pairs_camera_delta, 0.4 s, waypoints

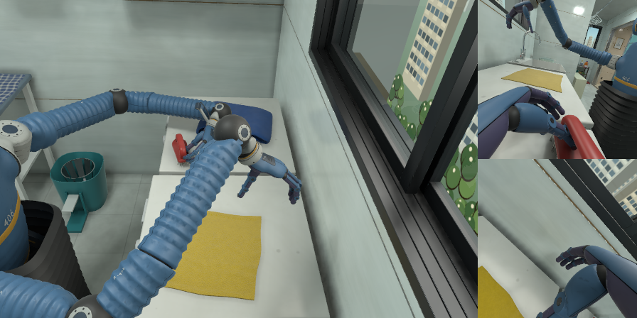R 74 97 1029, -5 78 62, 100 1 6, 116, tips 15 -27 139, 23 111 142, 6 111 142, -11 111 137. L -213 -20 1513, -79 61 6, -35 -52 78, 46, tips 15 -11 144, 23 -72 142, 6 -72 142, -11 -73 138. Camera 996, 4 -78 -63

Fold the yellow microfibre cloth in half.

R: position x=+0 y=+0 z=+0 rotation rx=+0.1 ry=+0.0 rz=+0.0 | L: position x=+30 y=-27 z=-9 rotation rx=+1.4 ry=-0.4 rz=-3.1 grip=+1 thumb thumb_x=+0 thumb_y=+1 thumb_z=+0 index index_x=+0 index_y=+0 index_z=+0 middle middle_x=+0 middle_y=+1 middle_z=+0 ring ring_x=+0 ring_y=-1 ring_z=+0
